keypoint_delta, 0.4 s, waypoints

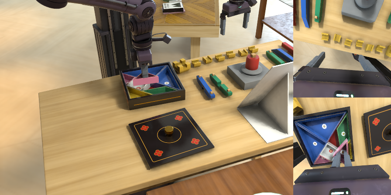R -51 669 1030, 0 100 0, 15 0 -99, 11. L 341 654 1350, 0 100 0, -90 0 -44, 110. Base. Camera 1557, -4 60 80, 100 7 0

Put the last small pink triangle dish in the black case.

R523526536499499506505499498 L500500500 B500500500
